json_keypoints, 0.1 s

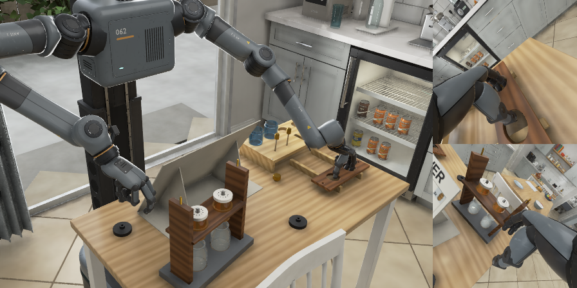R 460 -251 225, 0 0 -100, 91 41 0, 65, tips 17 6 124, 27 87 125, 6 87 125, -13 40 66. L 579 567 37, 0 -4 -100, -1 -100 4, 63, tips 17 -6 124, 27 -86 125, 6 -86 125, -13 -40 66. Base. Camera 1259 -703 937, -64 58 -51, 66 75 3
{"right": {"points": [460.0, -252.0, 344.9, 421.7, -268.9, 224.7, 498.9, -234.0, 225.1], "thumb": [16.8, 5.9, 123.7], "index": [27.2, 87.0, 125.0], "middle": [5.6, 87.1, 124.8], "ring": [-13.1, 40.1, 66.2]}, "left": {"points": [578.6, 571.0, 156.8, 578.7, 525.1, 38.4, 579.4, 608.3, 35.4], "thumb": [16.5, -6.0, 123.7], "index": [27.1, -85.9, 124.7], "middle": [5.6, -85.6, 124.8], "ring": [-13.1, -40.4, 66.3]}, "base": [0.0, 0.0, 0.000]}

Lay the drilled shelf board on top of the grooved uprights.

{"right": {"points": [460.3, -252.0, 344.9, 422.1, -268.9, 224.7, 499.1, -234.0, 225.0], "thumb": [16.9, 6.6, 123.7], "index": [27.5, 86.3, 124.9], "middle": [5.6, 86.5, 124.8], "ring": [-13.4, 40.7, 65.5]}, "left": {"points": [578.6, 571.0, 156.8, 578.7, 528.8, 38.2, 579.4, 604.6, 35.5], "thumb": [16.6, -10.0, 123.7], "index": [27.1, -80.9, 124.7], "middle": [5.6, -80.7, 124.8], "ring": [-13.3, -40.4, 66.4]}}
